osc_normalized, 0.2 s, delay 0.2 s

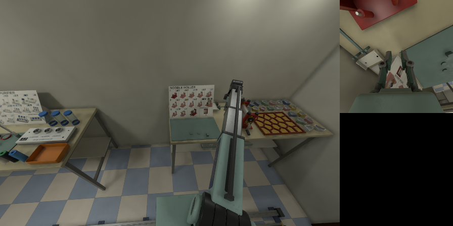R 751 -372 133, 0 0 -100, -87 49 0, 24. Base. Camera 37 165 791, 72 -5 -69, -6 -100 0

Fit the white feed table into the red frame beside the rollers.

[0.156, 0.018, -0.057, 0.001, -0.002, 0.219, 0.50, 0.000, 0.000, 0.000]
